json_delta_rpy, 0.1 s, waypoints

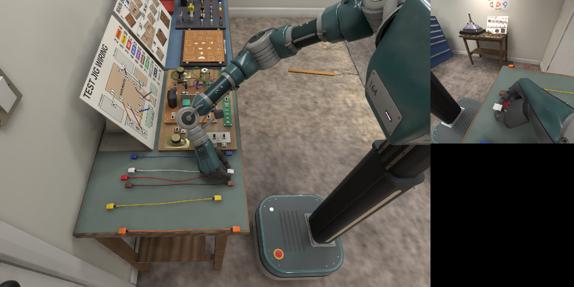R 391 -45 795, -60 0 -80, 0 100 0, 6, tips 16 31 125, 15 61 126, 6 44 74, -10 40 66, -22 40 59. Base. Camera 455 369 1550, -3 -57 -82, -100 3 1

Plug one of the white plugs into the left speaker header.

{"arm": {"position": {"x": -1.1, "y": 0.5, "z": -0.4}, "grip": 0.00, "thumb": {"thumb_x": 0.0, "thumb_y": 4.3, "thumb_z": -0.2}, "index": {"index_x": 1.0, "index_y": -4.4, "index_z": -0.5}, "middle": {"middle_x": -0.1, "middle_y": 0.0, "middle_z": 0.1}, "ring": {"ring_x": -0.1, "ring_y": 0.1, "ring_z": -1.0}, "little": {"little_x": 0.3, "little_y": -0.1, "little_z": -0.7}}, "base": {"forward": 0.2, "left": 0.5, "turn_left": 0.0}}
